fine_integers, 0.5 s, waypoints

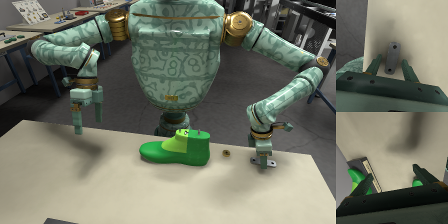R 443 -231 184, 34 1 -94, -94 3 -34, 110. L 353 375 21, 2 27 -96, 100 -9 0, 55. Base. Camera 913 101 597, -81 -12 -58, -15 99 0
44315,-23129,18353,-19936,20578,-3358,11000,35350,37543,2057,-21668,-19886,-2978,5504,0,0,0

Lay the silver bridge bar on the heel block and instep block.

44325,-23138,18347,-19936,20579,-3359,11000,35429,37804,1461,-21680,-19894,-3002,5504,-2,0,1
